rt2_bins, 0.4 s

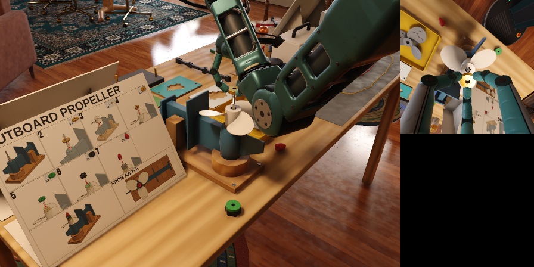R 520 -37 259, 0 0 -100, -48 88 -1, 25, tips 0 -21 151, 18 10 151, -19 11 151. Base. Camera -204 387 674, 76 -35 -55, -41 -91 0

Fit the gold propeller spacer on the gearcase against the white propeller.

0 128 128 123 128 128 128 237 128 128 128 128 128 128 128 128 128 128 128 128
